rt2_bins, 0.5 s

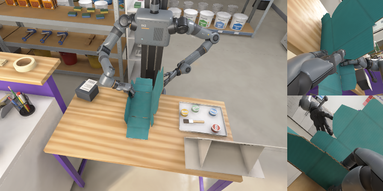R 538 -95 829, -2 38 -93, -7 92 38, 0, tips 17 40 122, 24 53 124, 6 53 124, -13 55 119. L 352 96 888, -6 -100 3, -94 7 34, 45, tips 71 -88 86, 33 -143 96, 6 -155 99, -22 -147 93. Base. Camera 1391 76 1752, -68 -6 -73, -13 99 3

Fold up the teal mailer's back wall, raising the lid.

0 128 139 127 127 128 133 255 128 128 128 128 128 128 128 128 128 128 128 128 124 139 129 141 133 124 134 128 128 128 128 128 128 128 128 128 128 128 128 128 128 128
